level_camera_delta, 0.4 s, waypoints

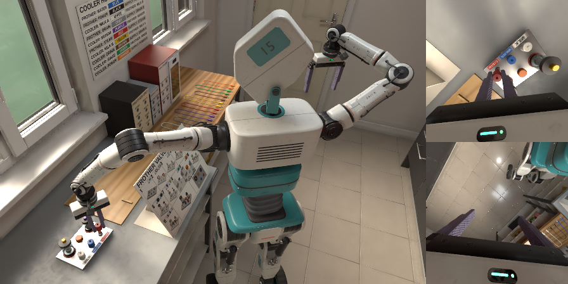R 518 739 1267, 0 100 0, -98 0 -19, 128. L -430 1087 734, 1 100 0, -83 1 -56, 24. Base. Camera 1156, 2 65 76, 100 -3 0

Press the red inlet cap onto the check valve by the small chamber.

R500500500500500500500 L499515496499501500476
